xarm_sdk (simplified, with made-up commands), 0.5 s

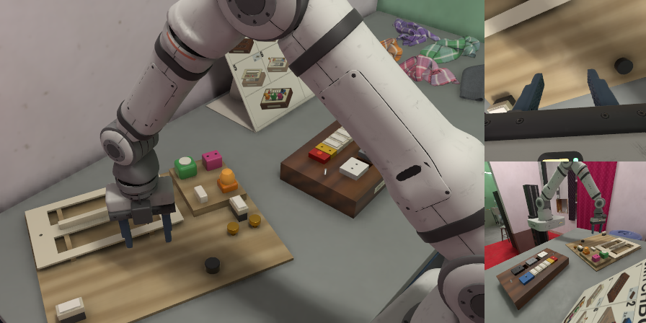R 571 166 95, 0 -1 -100, -51 -86 1, 59. Base. Camera -36 465 788, 59 -51 -62, -66 -75 -1
arm.set_servo_cartesian([570.8, 165.7, 95.0, 179.6, -0.2, -30.9])
arm.set_gripper_position(456)
base.move(0.0, 0.0, 0.0)

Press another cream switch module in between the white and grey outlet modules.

arm.set_servo_cartesian([572.0, 293.9, 87.9, 179.8, -0.1, -19.3])
base.move(-0.2, 0.0, 0.0)
